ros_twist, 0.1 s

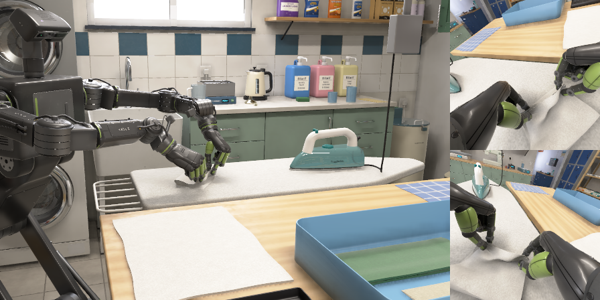R 555 140 28, 2 41 -91, 99 10 6, 0, tips 16 41 123, 17 56 124, 6 45 62, -10 43 56, -22 42 51. L 552 243 29, -13 -29 -95, -99 5 12, 0, tips 14 -38 125, 17 -52 126, 6 -45 63, -10 -43 56, -22 -42 51. Camera 1248 -1046 462, -44 87 -24, 89 45 1

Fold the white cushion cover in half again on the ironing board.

right_twist: {linear: {x: 0.004, y: -0.003, z: -0.030}, angular: {x: 0.00, y: 0.00, z: 0.00}}
right_gripper: {position: 0.000}
right_thumb: {thumb_x: 0.000, thumb_y: 0.000, thumb_z: 0.000}
right_index: {index_x: 0.000, index_y: 0.000, index_z: 0.000}
right_middle: {middle_x: 0.000, middle_y: 0.000, middle_z: 0.000}
right_ring: {ring_x: 0.000, ring_y: 0.000, ring_z: 0.000}
right_little: {little_x: 0.000, little_y: 0.000, little_z: 0.000}
left_twist: {linear: {x: 0.018, y: 0.001, z: -0.027}, angular: {x: -0.01, y: 0.02, z: 0.11}}
left_gripper: {position: 0.000}
left_thumb: {thumb_x: 0.000, thumb_y: 0.000, thumb_z: 0.000}
left_index: {index_x: 0.000, index_y: 0.000, index_z: 0.000}
left_middle: {middle_x: 0.000, middle_y: 0.000, middle_z: 0.000}
left_ring: {ring_x: 0.000, ring_y: 0.000, ring_z: 0.000}
left_little: {little_x: 0.000, little_y: 0.000, little_z: 0.000}
